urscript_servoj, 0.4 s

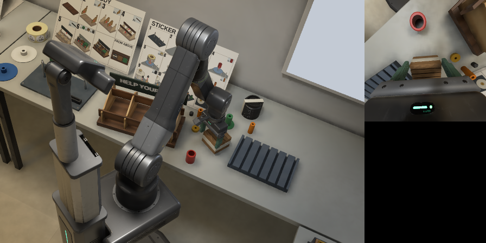R joints -19 44 106 0 30 19, 463 68 77, 0 0 -100, 1 100 0, 86. Torso joints 473. Base. Camera -449 -678 1507, 46 46 -76, 79 -60 11
servoj([-0.3268, 0.7699, 1.8418, 0.0053, 0.5302, 0.3358])
rq_move(56)
set_torso([0.473])
set_base([0.000, 0.000, 0.0000])

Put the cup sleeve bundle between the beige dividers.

servoj([-0.3752, 0.5607, 1.8765, 0.0036, 0.7049, 0.3456])
rq_move(79)
